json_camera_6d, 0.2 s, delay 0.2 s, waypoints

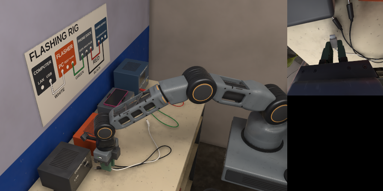R -133 259 1061, -1 83 56, 35 -52 78, 16. Base. Camera 871, 0 -82 -57
{"arm": {"position": [-0.133, 0.259, 1.061], "rotation": [-0.936, -0.203, 0.286, 0.351, -0.524, 0.776], "gripper": 0.016}, "base": [0.000, 0.000, 0.000]}

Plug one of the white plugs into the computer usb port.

{"arm": {"position": [-0.146, 0.272, 1.045], "rotation": [-0.937, -0.202, 0.284, 0.348, -0.528, 0.775], "gripper": 0.009}, "base": [0.000, 0.000, 0.000]}
